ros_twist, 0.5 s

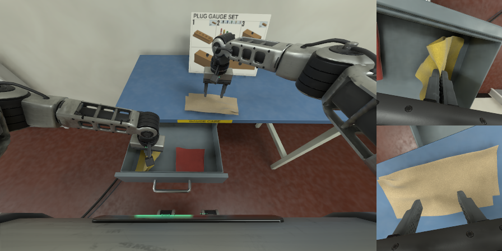R 575 -120 926, 0 0 -100, 11 99 0, 65. L 329 167 821, 0 25 -97, 1 97 25, 3. Base. Head 0 54. Camera 113 0 1320, 58 0 -81, 0 -100 0

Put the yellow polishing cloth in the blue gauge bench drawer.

right_twist: {linear: {x: 0.000, y: 0.000, z: 0.000}, angular: {x: 0.00, y: 0.00, z: 0.00}}
right_gripper: {position: 0.065}
left_twist: {linear: {x: 0.000, y: -0.058, z: -0.052}, angular: {x: 0.20, y: -0.01, z: 0.00}}
left_gripper: {position: 0.000}
cmd_vel: {linear: {x: 0.000, y: 0.000}, angular: {z: 0.000}}
head: {pan: 0.00, tilt: 0.00}
